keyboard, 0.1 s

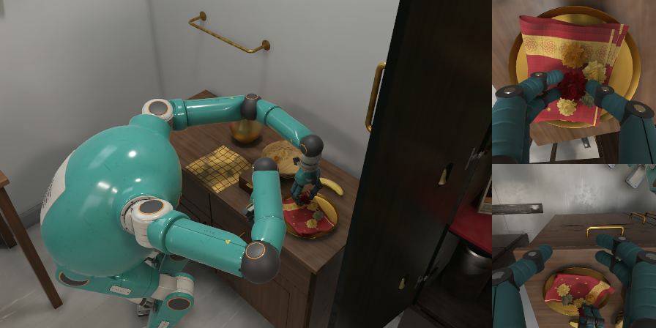R 46 1076 913, 0 100 0, -72 0 70, 52, tips 0 -35 145, 12 34 146, -12 34 147. L 196 1142 1094, -1 100 0, 91 1 42, 26, tips 0 23 146, 12 -21 147, -12 -21 147. Base. Camera 1213, 0 67 74, 100 1 0

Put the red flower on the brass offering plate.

L> d1 f8 s5 x15
